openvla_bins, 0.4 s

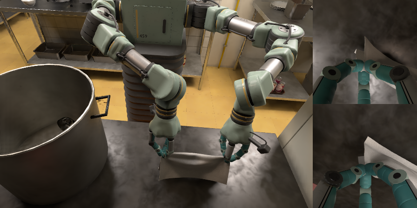R 21 158 633, -5 87 50, 100 7 -4, 0, tips 0 -6 148, 7 3 146, -7 5 147. L 233 173 624, -5 86 50, -56 39 -73, 0, tips 0 8 147, 7 -5 147, -6 -6 146. Camera 693, 3 -72 -70

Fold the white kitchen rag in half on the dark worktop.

127 132 125 126 128 128 81 128 128 128 128 128 128 128 128 128 128 132 125 126 128 128 78 128 128 128 128 128 128 128 128 128
